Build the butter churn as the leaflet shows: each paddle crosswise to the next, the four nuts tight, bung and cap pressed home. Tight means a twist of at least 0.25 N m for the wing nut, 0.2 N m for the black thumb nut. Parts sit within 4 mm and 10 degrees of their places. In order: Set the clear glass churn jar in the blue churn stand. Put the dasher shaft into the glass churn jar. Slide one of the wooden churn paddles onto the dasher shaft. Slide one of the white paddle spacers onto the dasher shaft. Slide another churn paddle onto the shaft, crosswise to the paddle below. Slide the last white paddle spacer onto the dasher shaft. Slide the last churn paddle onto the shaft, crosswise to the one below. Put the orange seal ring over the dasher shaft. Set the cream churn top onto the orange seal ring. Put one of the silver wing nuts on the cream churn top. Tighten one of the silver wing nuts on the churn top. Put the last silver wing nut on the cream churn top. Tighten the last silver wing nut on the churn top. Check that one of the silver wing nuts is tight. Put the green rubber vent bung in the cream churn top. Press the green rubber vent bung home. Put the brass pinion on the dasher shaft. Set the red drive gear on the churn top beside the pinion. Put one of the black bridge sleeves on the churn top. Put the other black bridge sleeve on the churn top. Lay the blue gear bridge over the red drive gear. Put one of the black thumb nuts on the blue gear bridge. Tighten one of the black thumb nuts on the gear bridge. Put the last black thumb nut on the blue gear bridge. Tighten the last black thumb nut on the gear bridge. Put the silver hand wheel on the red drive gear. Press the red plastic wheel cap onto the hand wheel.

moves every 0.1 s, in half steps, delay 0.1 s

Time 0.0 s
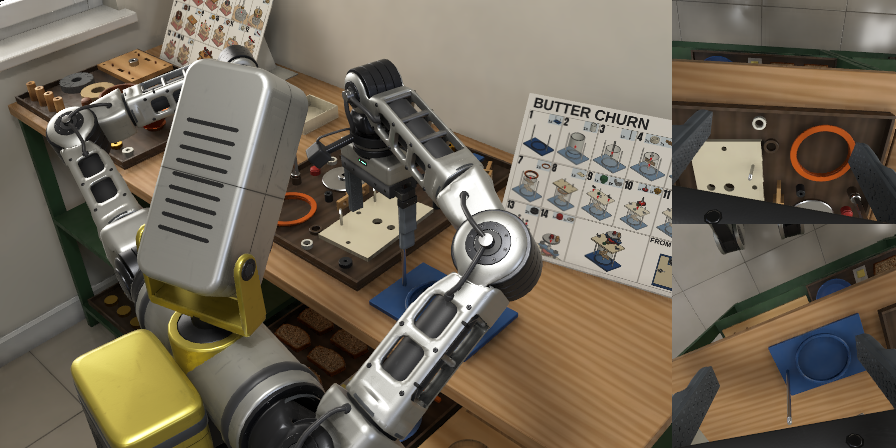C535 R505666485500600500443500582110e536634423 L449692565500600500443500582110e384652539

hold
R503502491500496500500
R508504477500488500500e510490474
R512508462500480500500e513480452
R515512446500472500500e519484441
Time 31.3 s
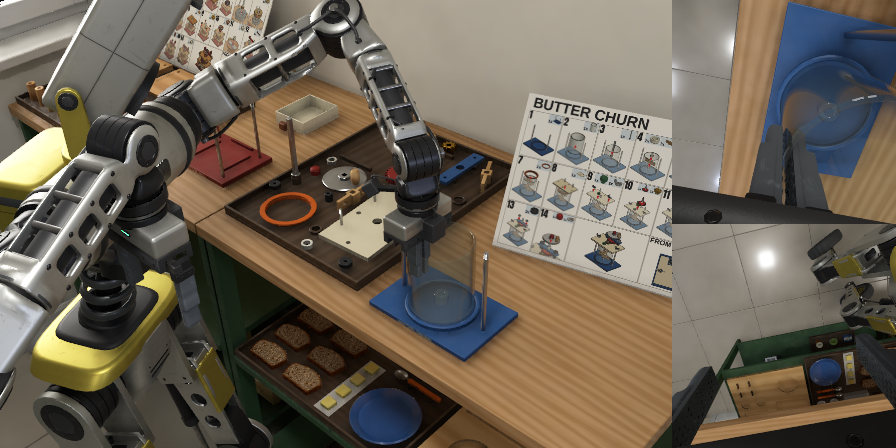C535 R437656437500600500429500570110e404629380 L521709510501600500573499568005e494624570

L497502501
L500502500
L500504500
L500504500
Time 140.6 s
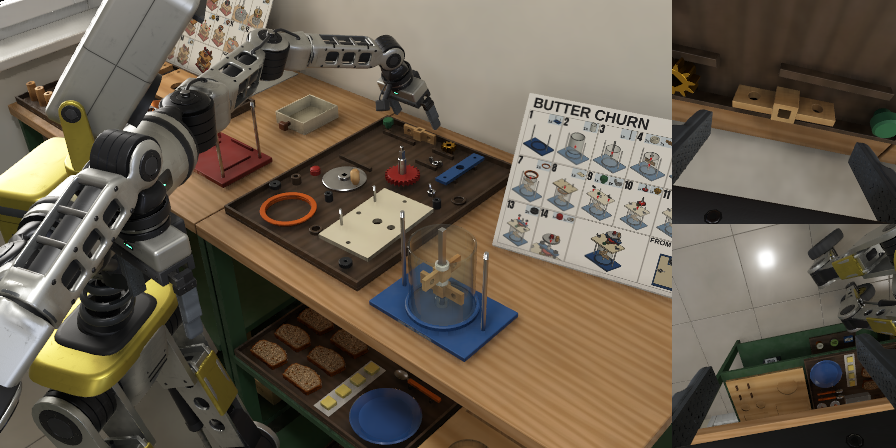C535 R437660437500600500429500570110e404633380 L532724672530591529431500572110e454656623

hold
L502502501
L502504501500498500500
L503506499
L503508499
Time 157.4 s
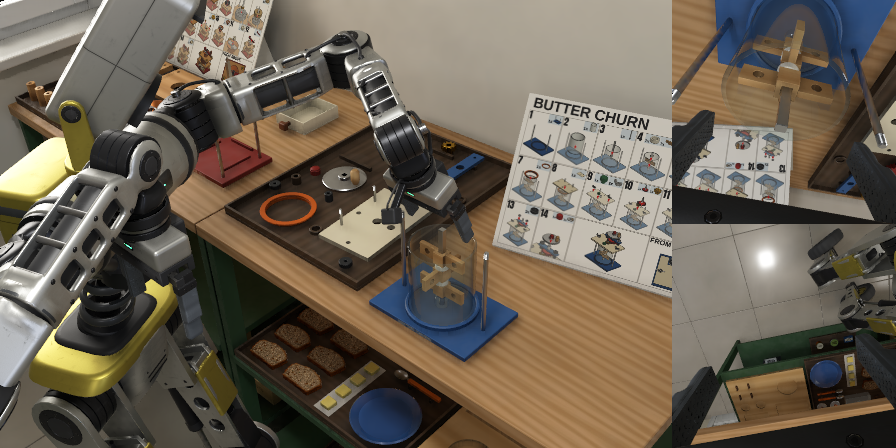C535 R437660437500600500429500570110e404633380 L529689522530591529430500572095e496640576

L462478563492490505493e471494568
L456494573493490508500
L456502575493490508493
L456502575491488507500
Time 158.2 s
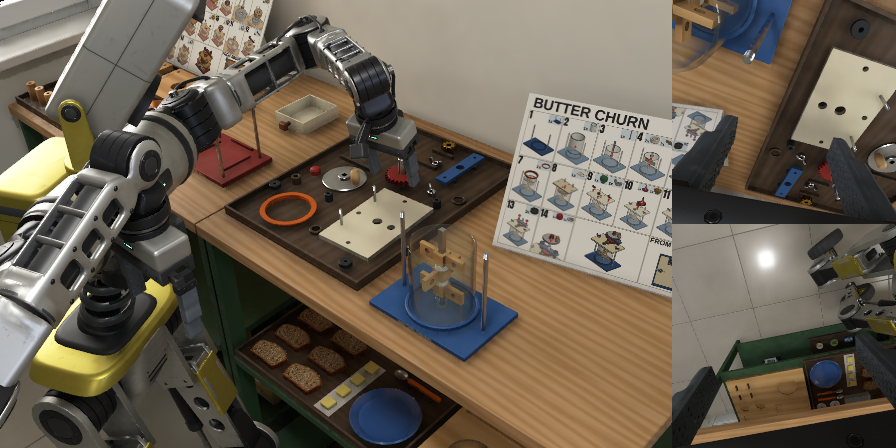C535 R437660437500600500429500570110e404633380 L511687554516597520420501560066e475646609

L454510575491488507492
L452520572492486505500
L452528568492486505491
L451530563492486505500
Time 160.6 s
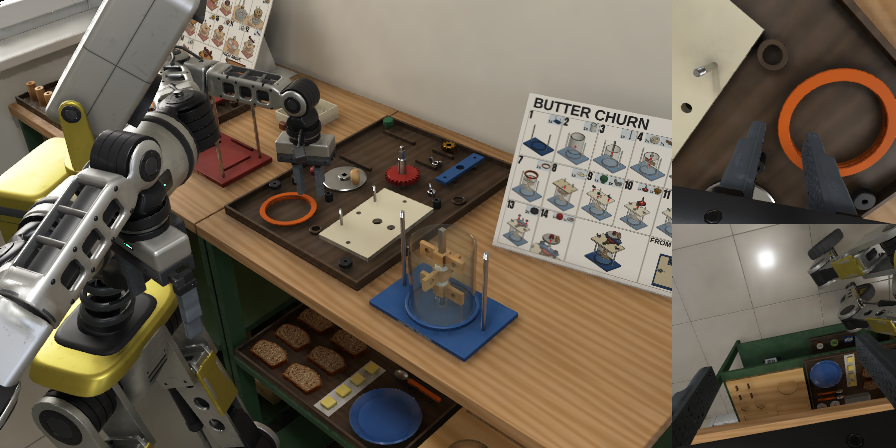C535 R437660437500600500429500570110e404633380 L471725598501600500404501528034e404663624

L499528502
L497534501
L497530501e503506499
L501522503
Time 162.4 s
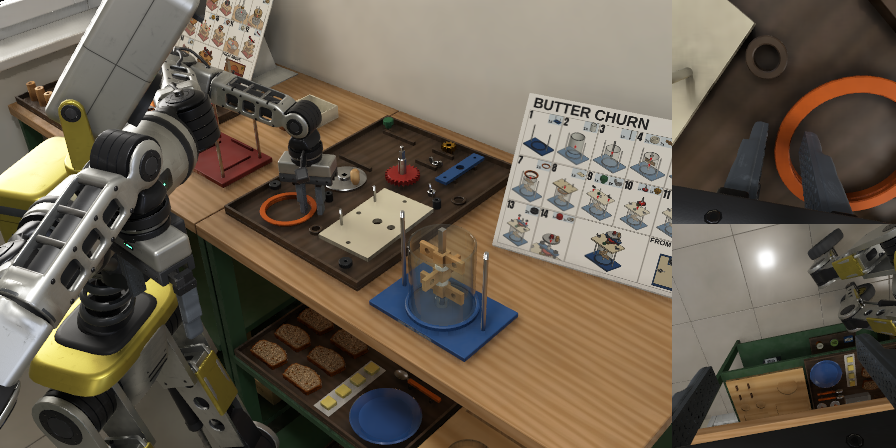C535 R437660437500600500429500570110e404633380 L471736598501600500404501528027e406663624

L500508500
hold
hold
hold
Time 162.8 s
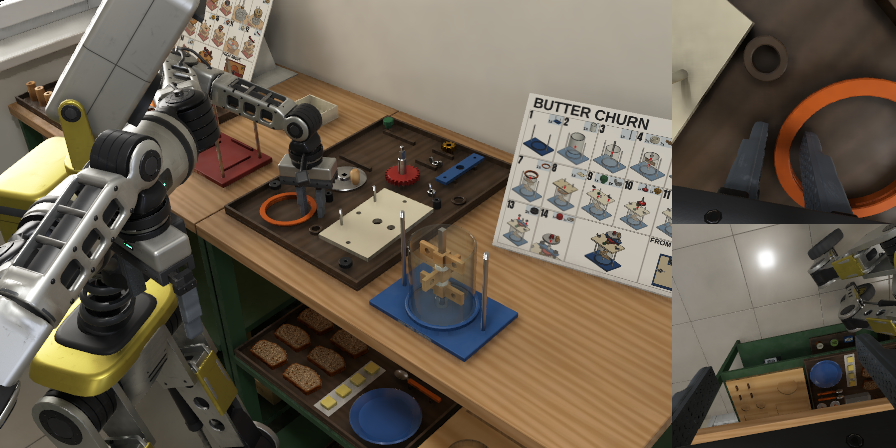C535 R437660437500600500429500570110e404633380 L471738598500600500404500528027e407663624

L500500500500500500474
hold
hold
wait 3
L502490501
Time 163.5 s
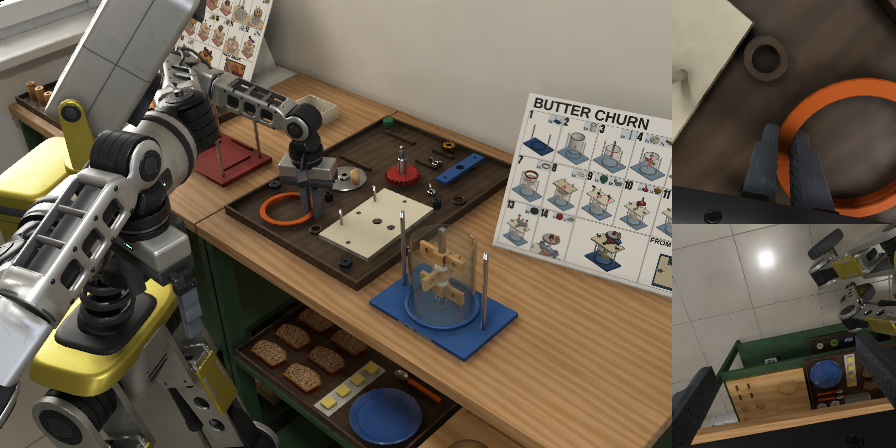C535 R437660437500600500429500570110e404633380 L471738598500600500404500528011e407663625

L504480501e496504499
L502470501
L504460499
L506456500
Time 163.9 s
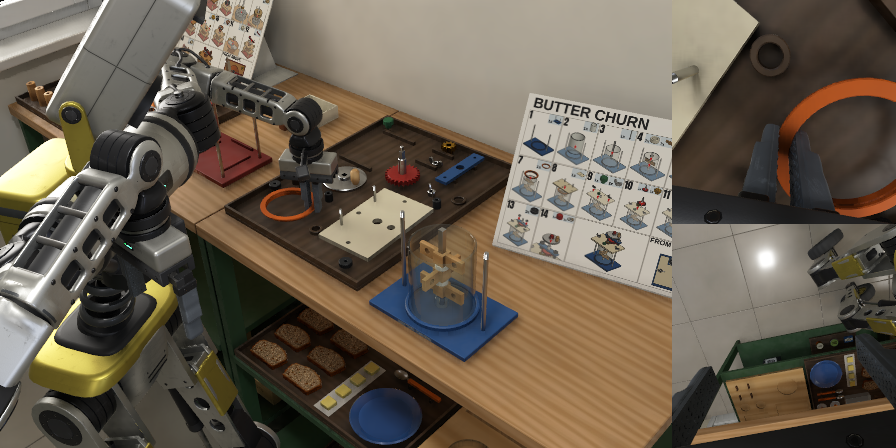C535 R437660437500600500429500570110e404633380 L472732598501600500404501528011e406663624

L512456496e510502502
L524454487
L535452479
L544450471
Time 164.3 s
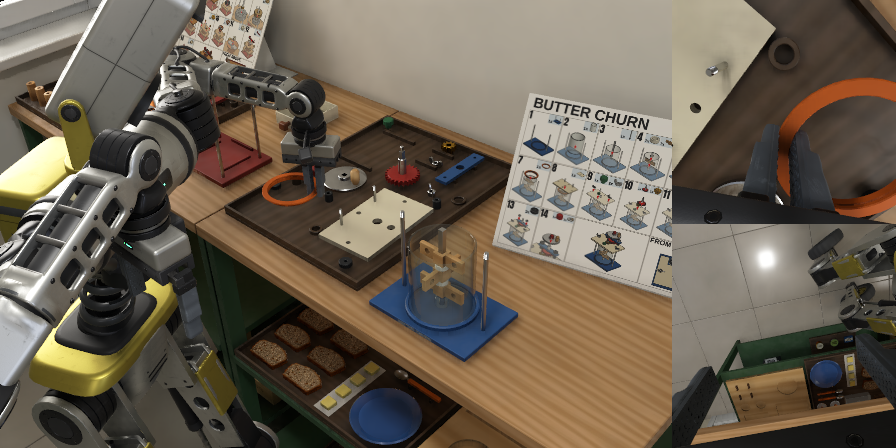C535 R437660437500600500429500570110e404633380 L476722597501600500404501528011e411663626

L553444466
L558440464e586496508
L559440462
L557444461
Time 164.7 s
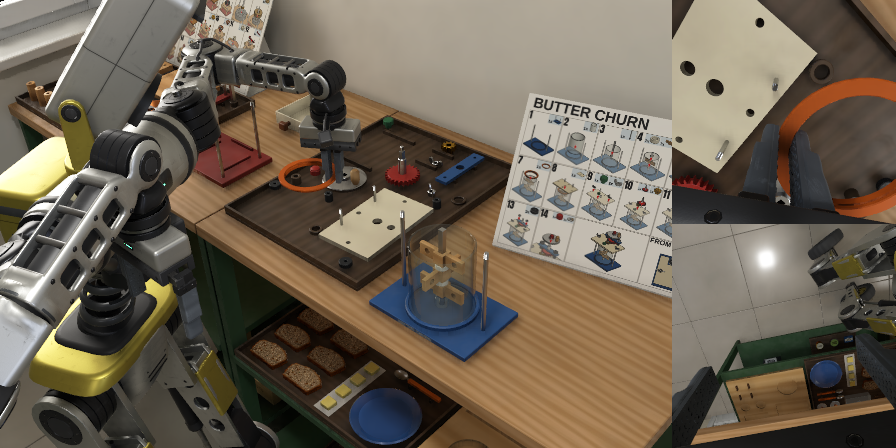C535 R437660437500600500429500570110e404633380 L488709589500600500404500528011e430661627

L555448460
L554456456
L553464449
L554470441
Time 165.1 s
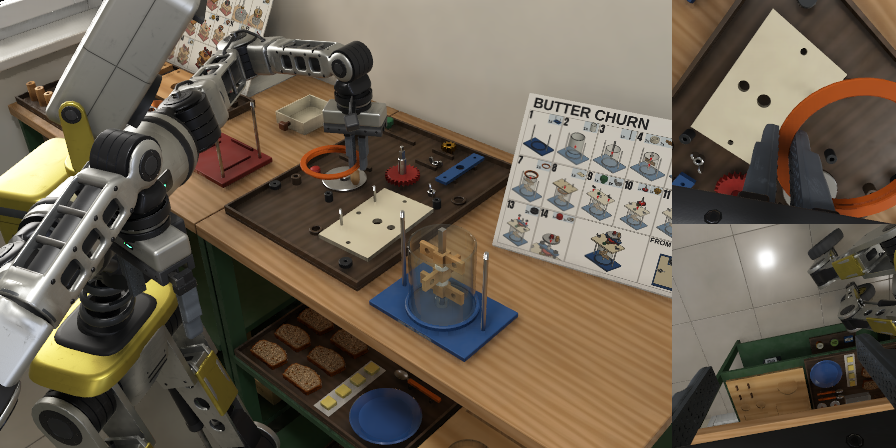C535 R437660437500600500429500570110e404633380 L500698579500600500404500528011e448657624

L554476434
L551480436
L549480437e570474460
L551478436
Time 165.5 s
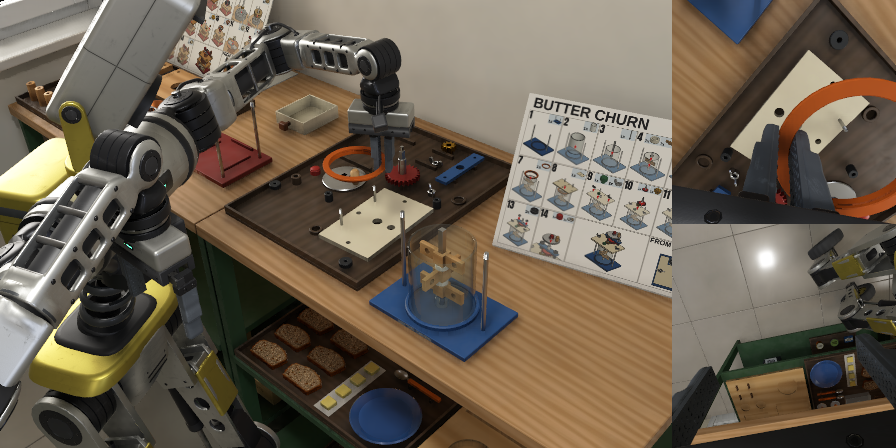C535 R437660437500600500429500570110e404633380 L512693565500600500404500528011e466651616

L554478433
L554480434
L555480437
L553482436e552476440
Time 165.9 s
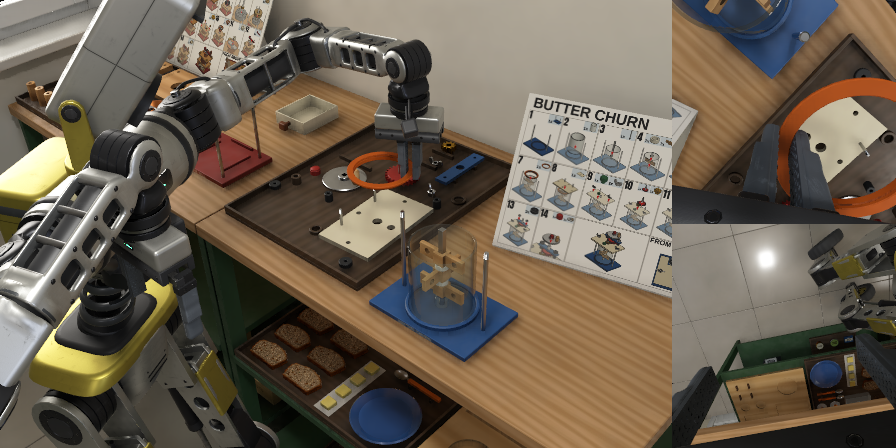C535 R437660437500600500429500570110e404633380 L523688550500600500404500528011e481646604

L549486437
L543490439
L538496442
L534498442
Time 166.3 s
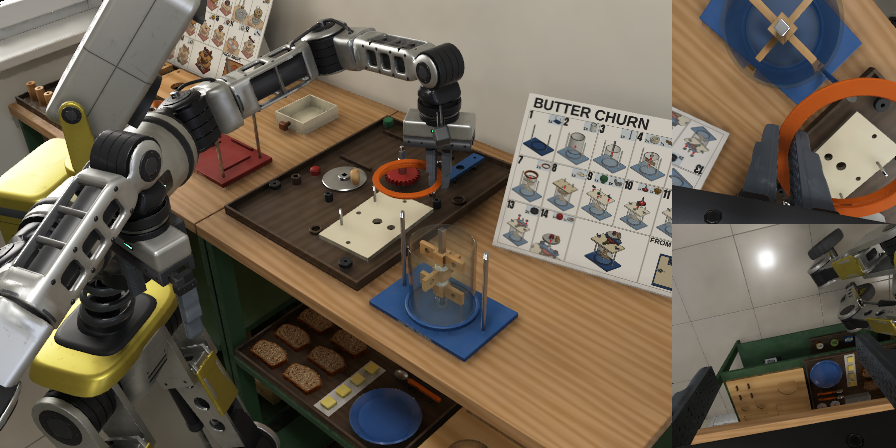C535 R437660437500600500429500570110e404633380 L534686536500600500404500528011e490643590

L529498443
L528502442
L528506442
L523510449
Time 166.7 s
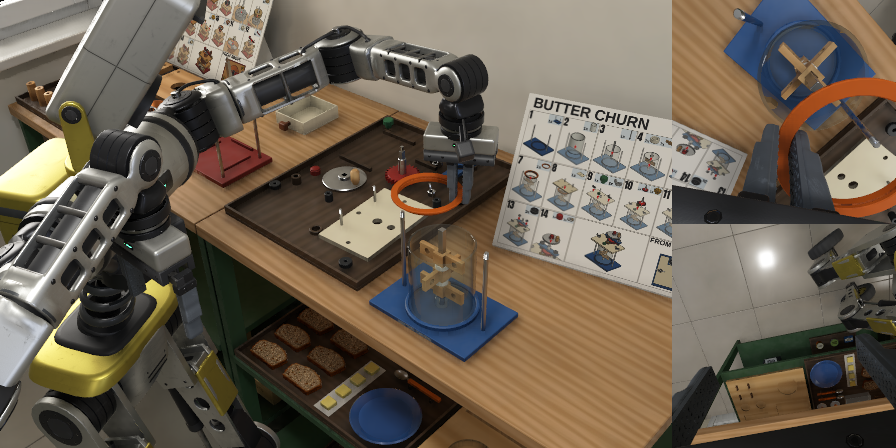C535 R437660437500600500429500570110e404633380 L540686523500600500404500528011e496642577

L519512458
L511516474
L507520488e504502489
L503524497
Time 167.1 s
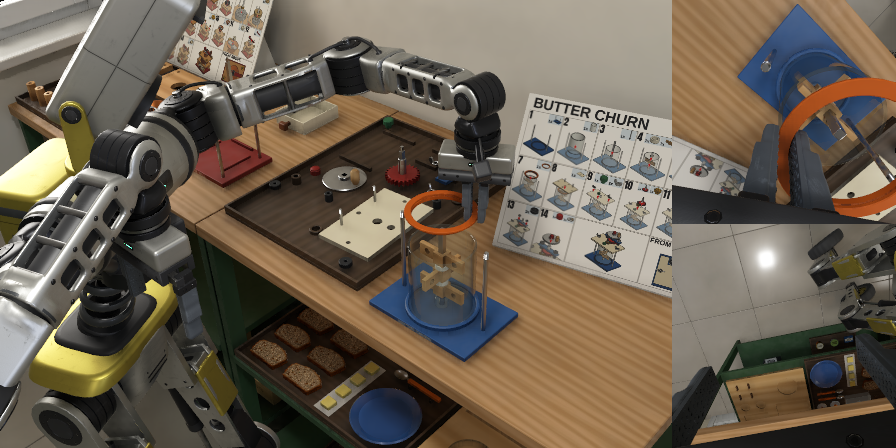C535 R437660437500600500429500570110e404633380 L544689515500600500404500528011e498643570

L499526502
L501526503
L502524501
L500518500
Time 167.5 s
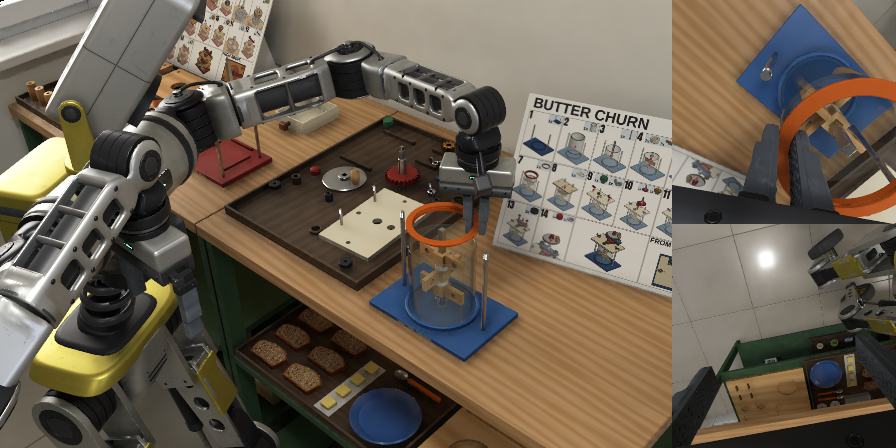C535 R437660437500600500429500570110e404633380 L544695516500600500404500528011e498645571

L499512502
L499506502
hold
hold
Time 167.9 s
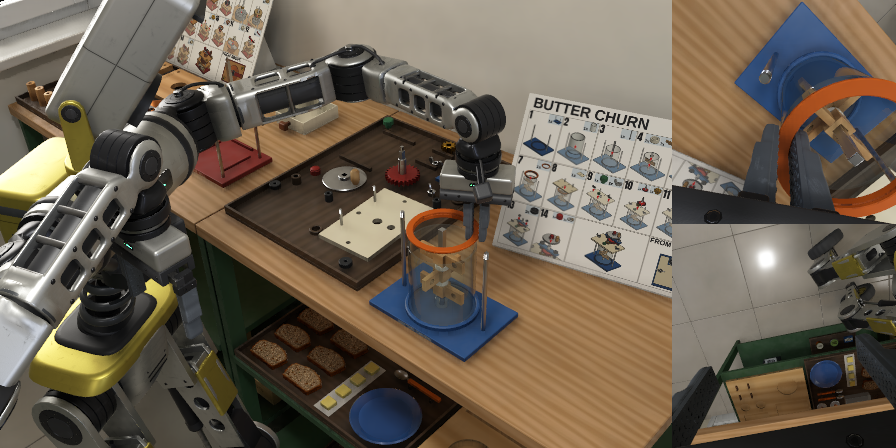C535 R437660437500600500429500570110e404633380 L544697516501600500404500528011e498646571

L500500500
L500504500
L501510498
L501512498
L499510497
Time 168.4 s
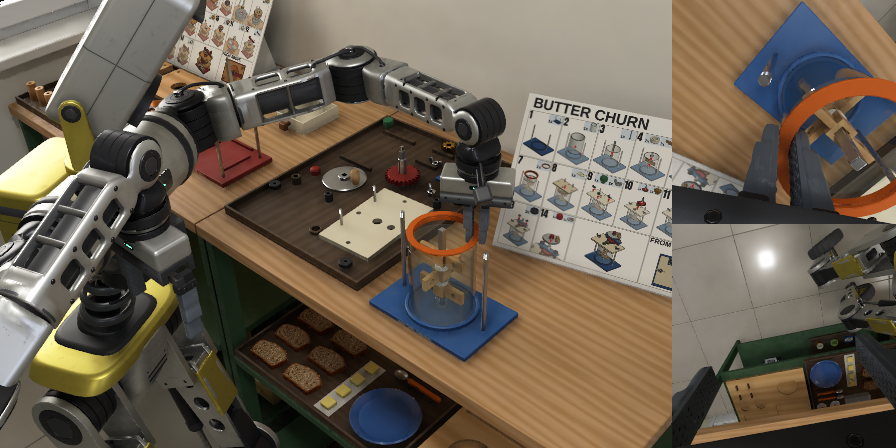C535 R437660437500600500429500570110e404633380 L544699516500600500404500528011e498647571

L498510499
L500510500
L500508500
L500506500
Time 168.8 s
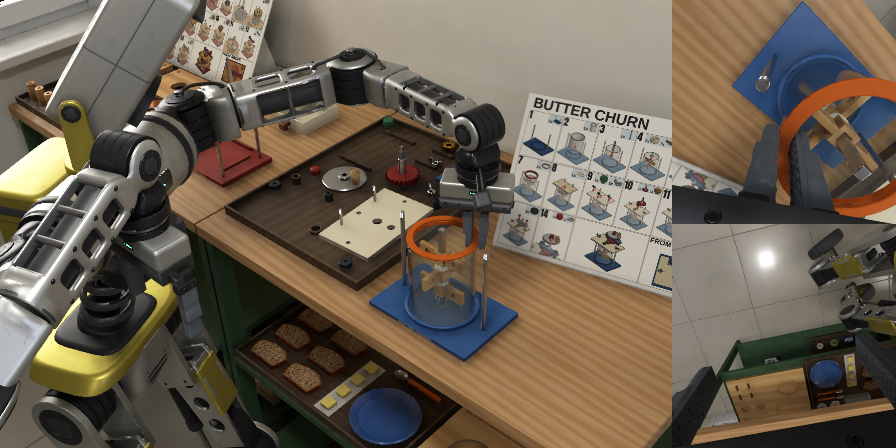C535 R437660437500600500429500570110e404633380 L544701515500600500404500528011e499648571

L500504500
L500504500
L500506500
L498508499
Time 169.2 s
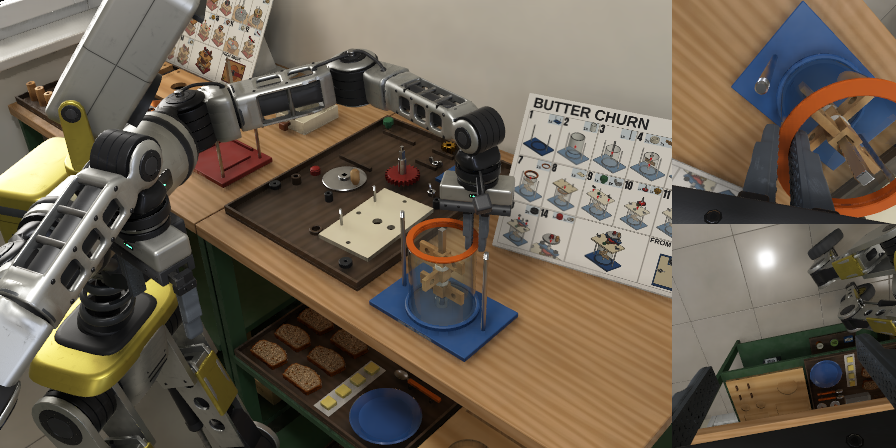C535 R437660437500600500429500570110e404633380 L544702515500600500404500528011e499648571

L498508499
L500500500
hold
hold
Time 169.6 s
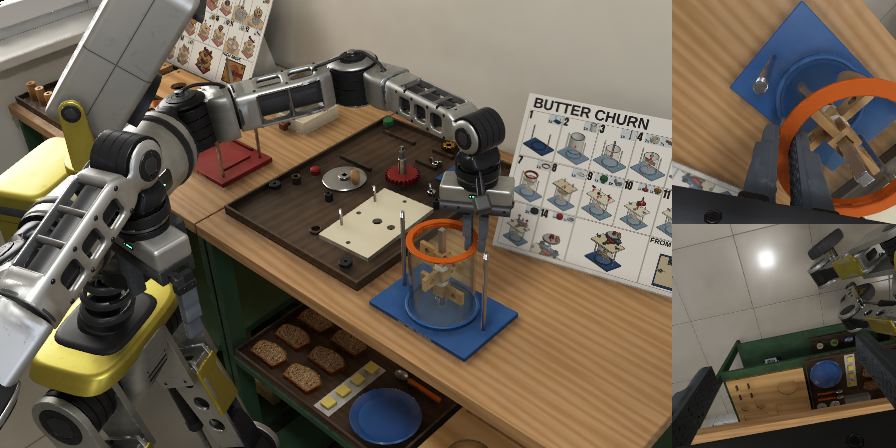C535 R437660437500600500429500570110e404633380 L544702515500600500404500528011e499648572

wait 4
L502502501
L504504501
L504506501
L504508501
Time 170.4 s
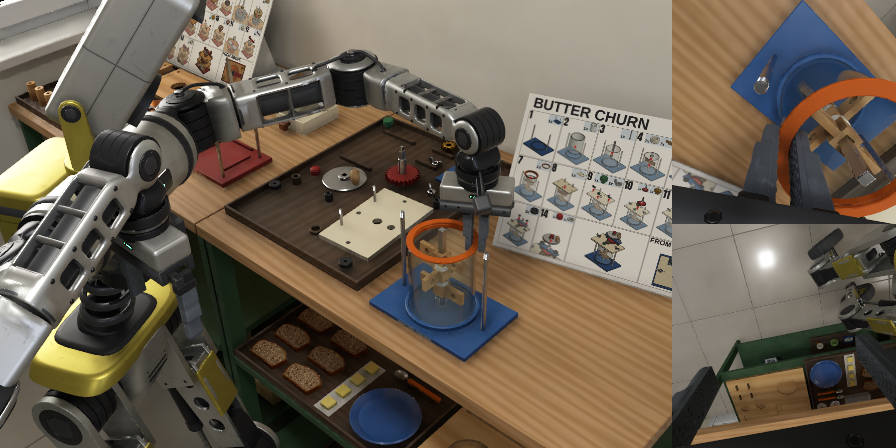C535 R437660437500600500429500570110e404633380 L544702515500600500404500529011e499648571

L500500500500500500500
L502500501
hold
L500500500
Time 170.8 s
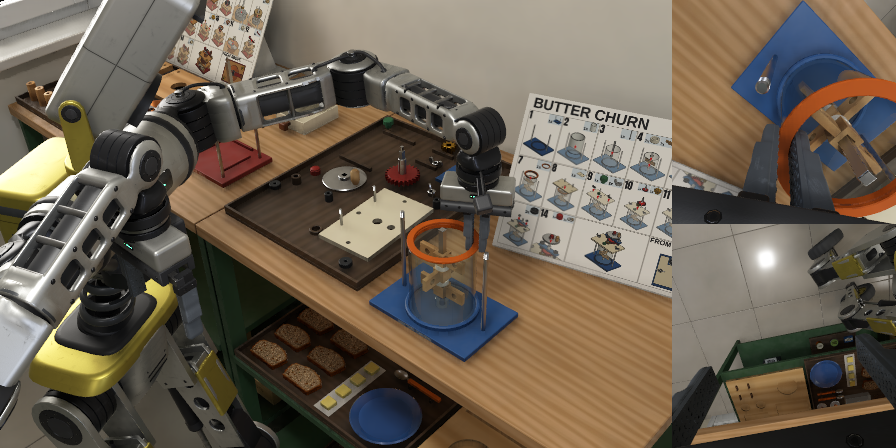C535 R437660437500600500429500570110e404633380 L545702516500600500404500529011e499649571

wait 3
L502502501
L502504501
L500506500
hold
hold
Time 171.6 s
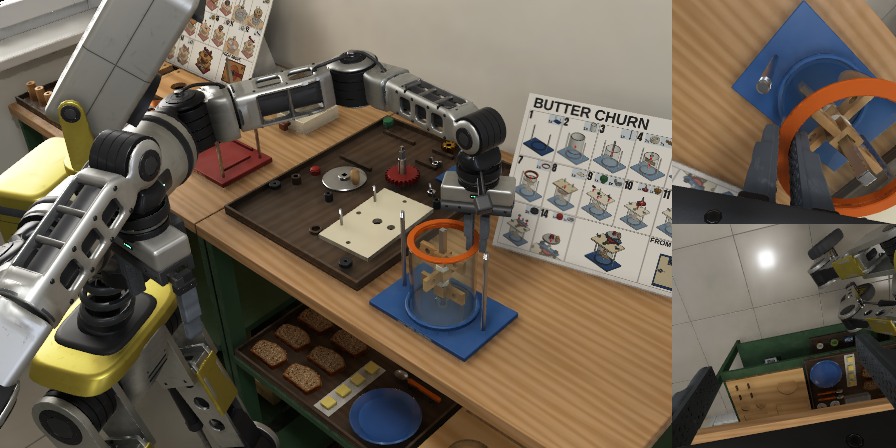C535 R437660437500600500429500570110e404633380 L545702516500600499404500529011e499649571

hold
hold
hold
L500502500
L500502500
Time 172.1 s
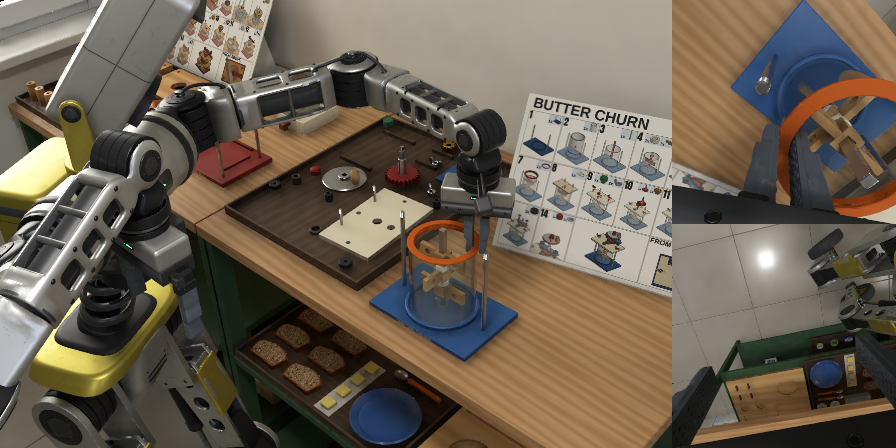C535 R437660437500600500429500570110e404633380 L545703516500600500404500529011e499649571

L500504500
hold
L502502501
hold
hold
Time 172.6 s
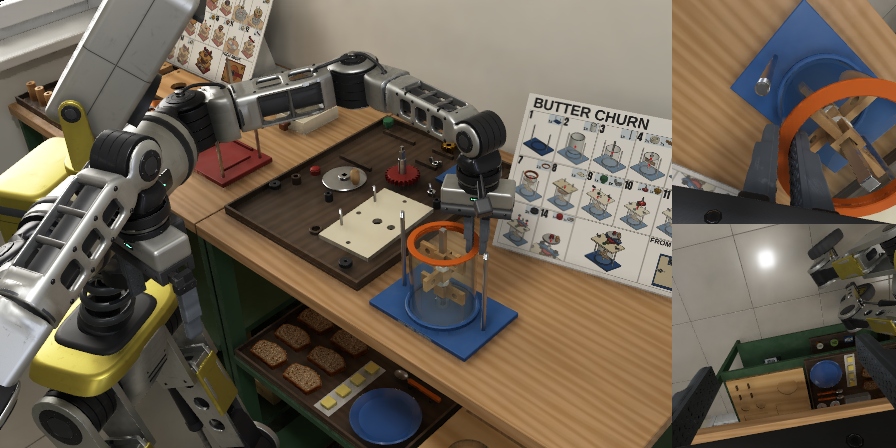C535 R437660437500600500429500570110e404633380 L545703516500600500404500529011e499649571

hold
L501502498
L501504498
L501506498
L501506498
L500500500500500500500
L501500498
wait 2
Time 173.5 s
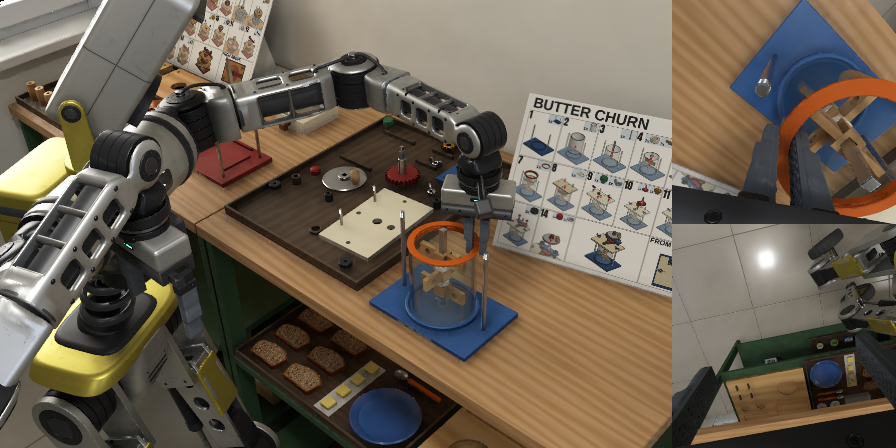C535 R437660437500600500429500570110e404633380 L545704516500600500404500529011e499649571

hold
hold
L501500498500500500518
hold
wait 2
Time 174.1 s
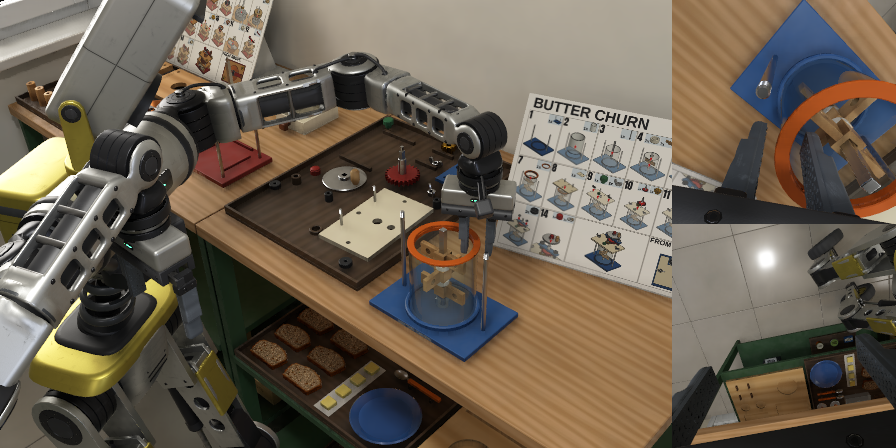C535 R437660437500600500429500570110e404633380 L545704515500600500404500529029e499649571

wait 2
L500482500
L499460502498500499505
L493446512
L487446525500496500515
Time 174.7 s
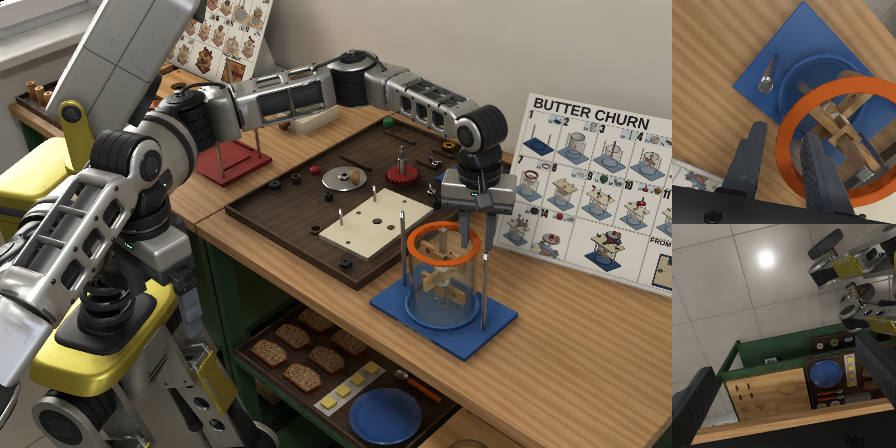C535 R437660437500600500429500570110e404633380 L545698516500600500404500529034e498647572

L479458541500490500500
L469474555500486500518
L463488565500486500500
L459496570500484500518
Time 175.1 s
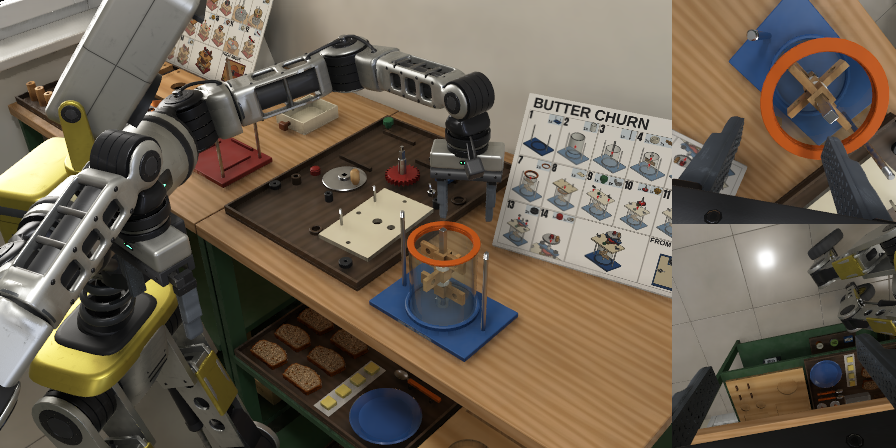C535 R437660437500600500429500570110e404633380 L539690526501600500402501521067e494645584

L459498577500484500500e459500572
L461498579499484502508
L461506579499482502500
L461518577502482501503
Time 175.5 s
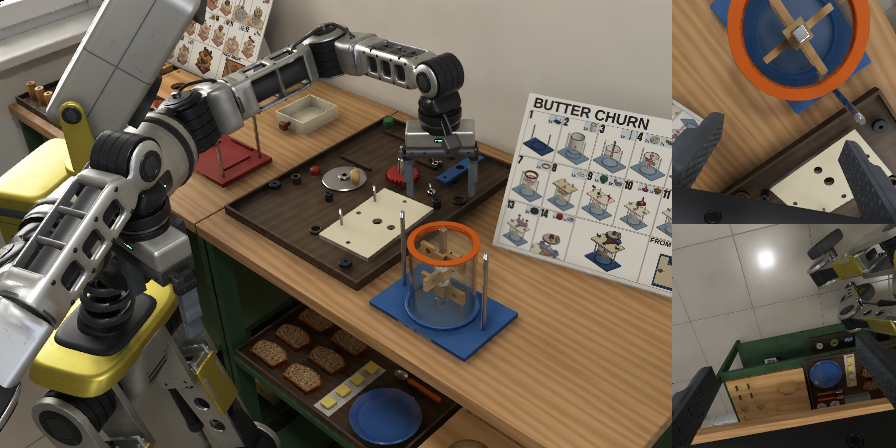C535 R437660437500600500429500570110e404633380 L530689543501600499400501509093e483646601

L462526576502482501500
L462528576499480502503
L463532574499480502500
L462532569500482500500
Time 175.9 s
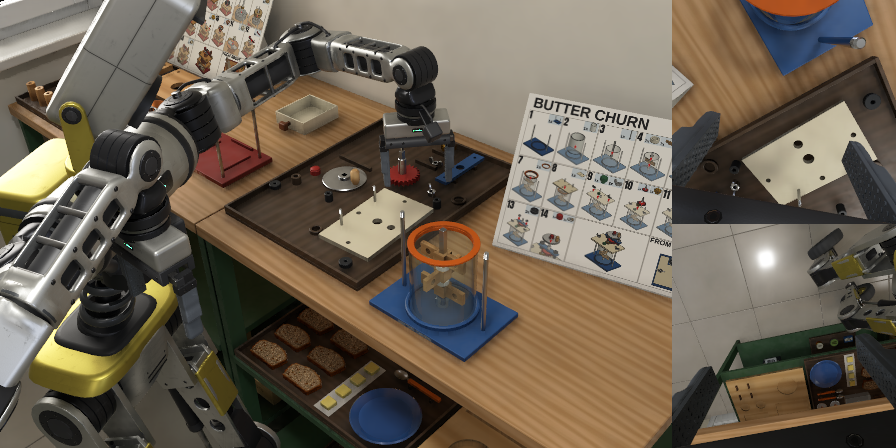C535 R437660437500600500429500570110e404633380 L522695560501600499400501493099e470651614

L468526554502486501500
L476516538502490501500
L487508519499494502500
L495502507499498502504
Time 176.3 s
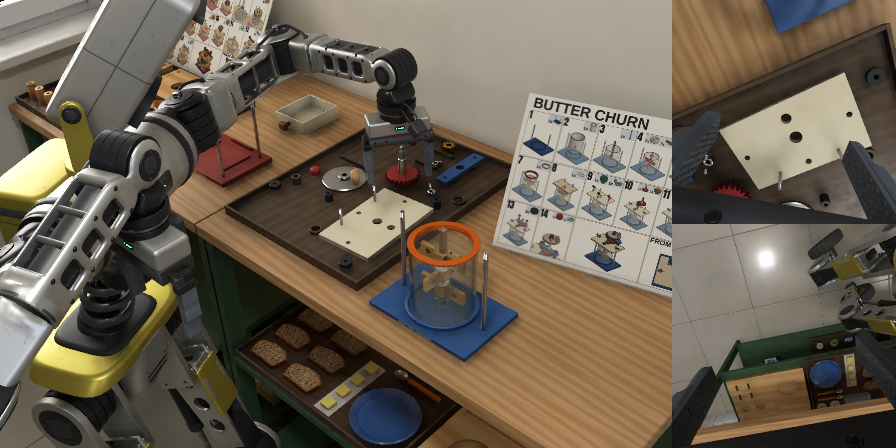C535 R437660437500600500429500570110e404633380 L515700571501600500401501484099e461654619

hold
hold
hold
hold
L495512515500496500490
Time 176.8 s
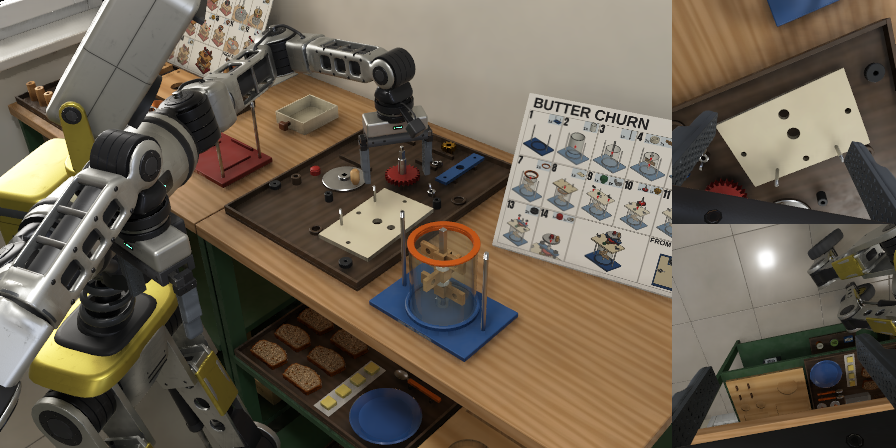C535 R437660437500600500429500570110e404633380 L515700571500600499401500483103e461654619

L488524532500494500476
L485534554500492500500
L482542566500488500485
L481544570500486500500
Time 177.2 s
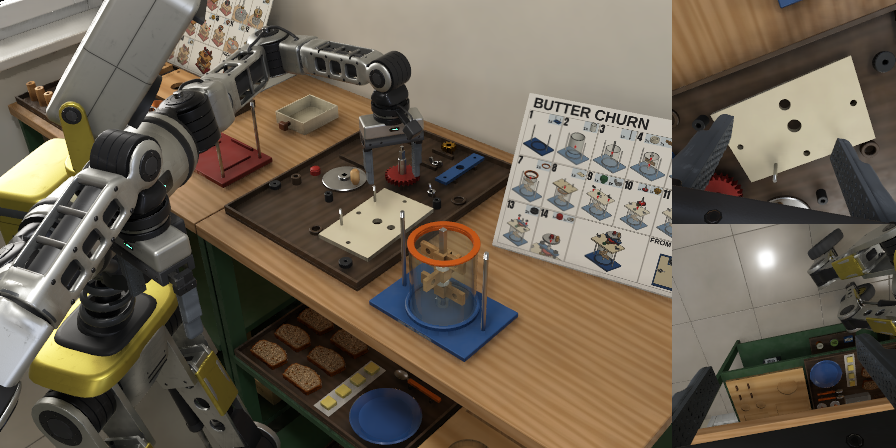C535 R437660437500600500429500570110e404633380 L512706580500600500402500478065e452656623

L481544570501488498486
L477544570500488500500
L473544569500486500490
L477546558500488500500
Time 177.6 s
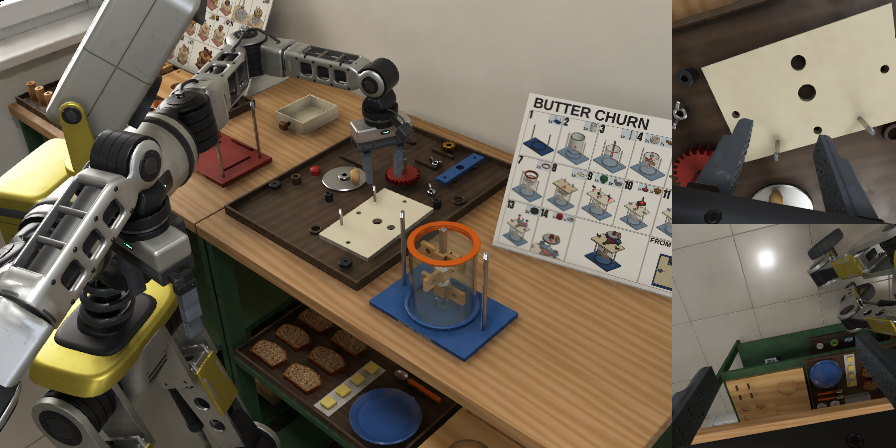C535 R437660437500600500429500570110e404633380 L508716596500600499405500468040e441657626

L482546543500492500500
L491544524
L498542510500498500496
L499542504e505504498
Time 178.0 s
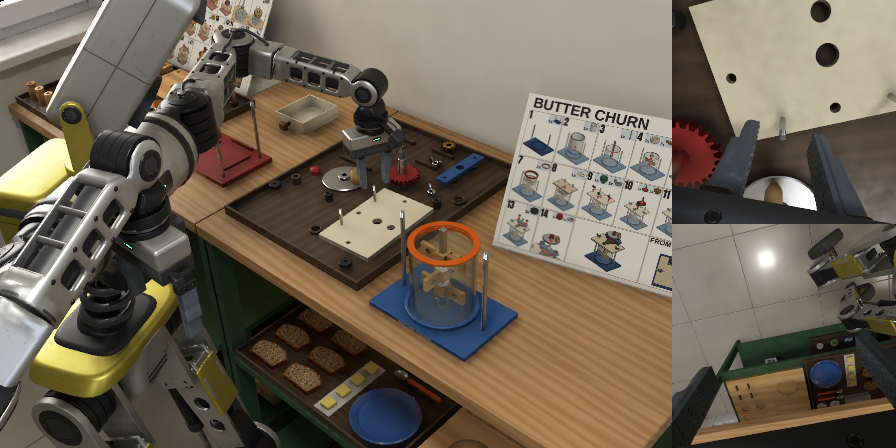C535 R437660437500600500429500570110e404633380 L504726604500600499407500463036e438657627

L497540501
L500532500
L498526499
L498514499
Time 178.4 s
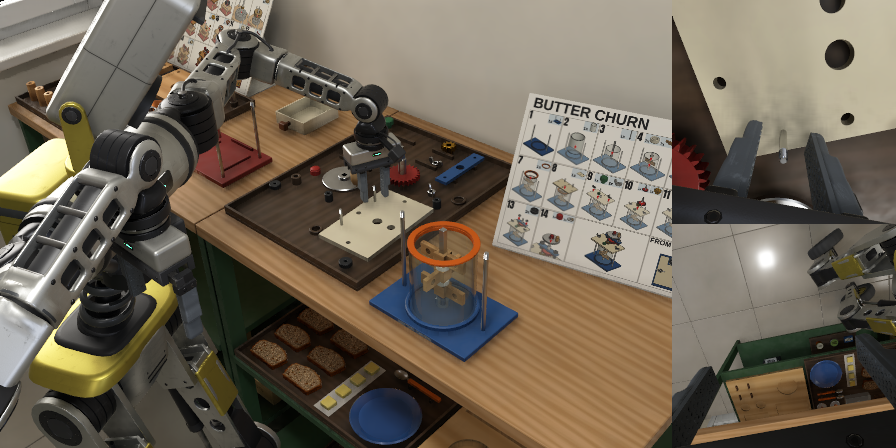C535 R437660437500600500429500570110e404633380 L504734604500600499407500463036e439657627

hold
hold
L500500500500500500476
L502500501
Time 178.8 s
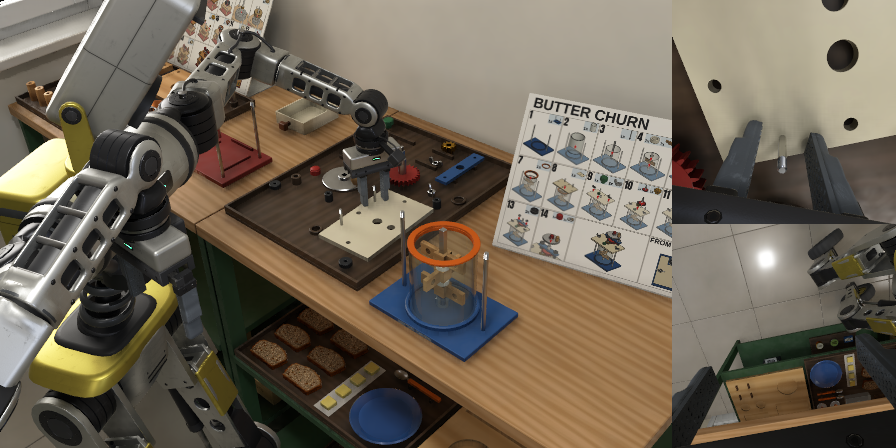C535 R437660437500600500429500570110e404633380 L504735604500600499407500463034e439657627

hold
hold
L502500501500500500488
hold
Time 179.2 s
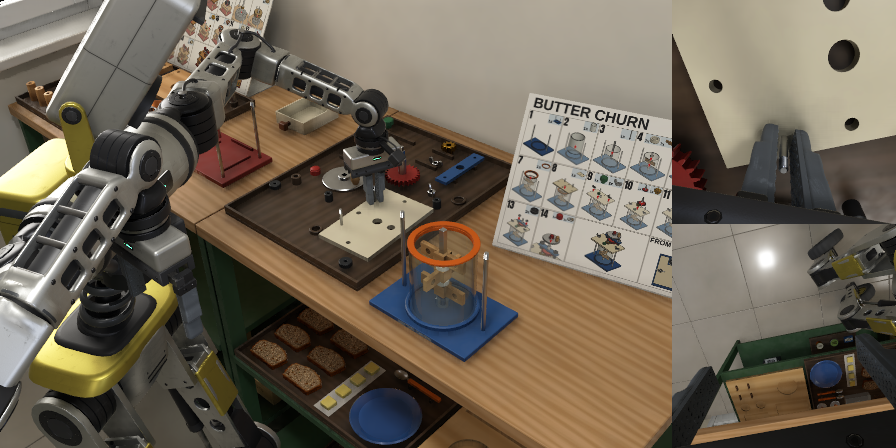C535 R437660437500600500429500570110e404633380 L504735604500600499407500463006e440657627

L500500500
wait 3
L500496500
L500492500
L500486500
L501480498
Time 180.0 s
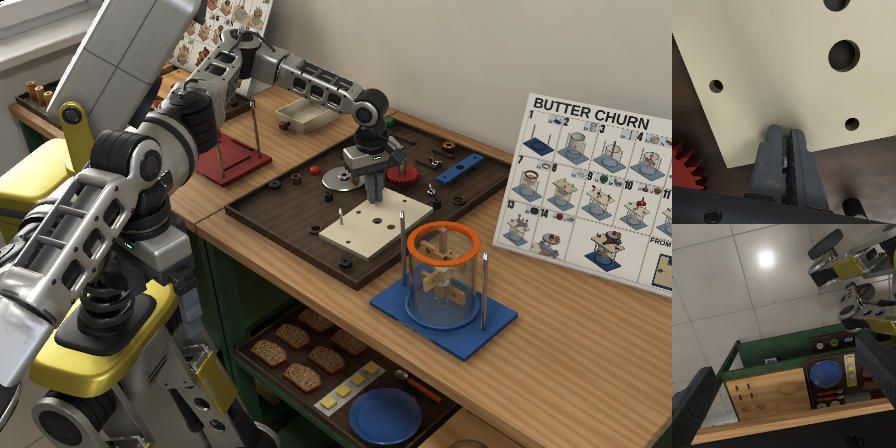C535 R437660437500600500429500570110e404633380 L504735604500600500407500463006e439657627

L501466496
L501450498
L500444500
L497448501e487508500
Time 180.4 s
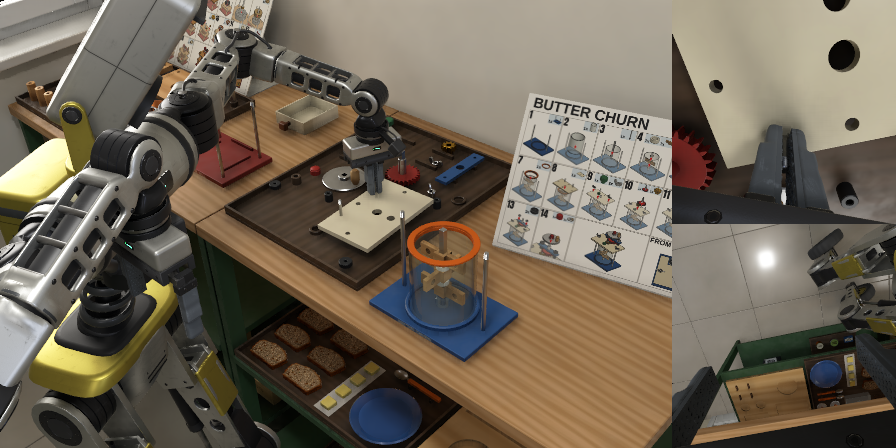C535 R437660437500600500429500570110e404633380 L504726604500600500407500463006e437657627

L498458499
L501470498
L500484500
hold
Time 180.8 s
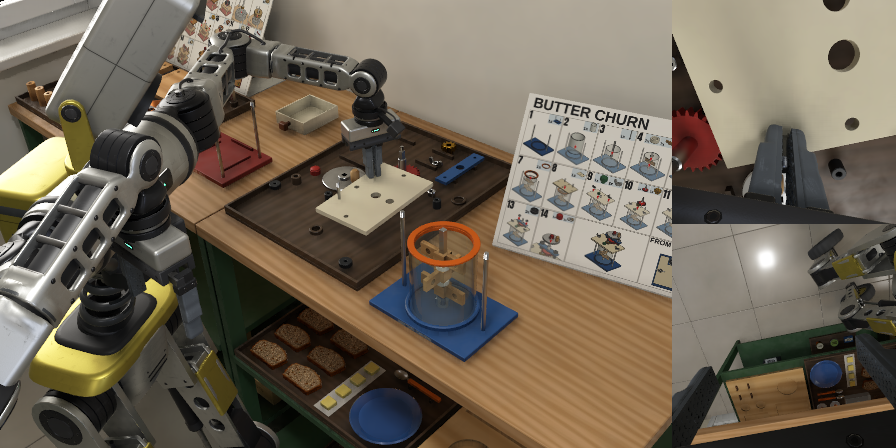C535 R437660437500600500429500570110e404633380 L504718604500600500407500463006e436658627

hold
L502482494498502499500
L503464491498506499500
L508446484498508499500
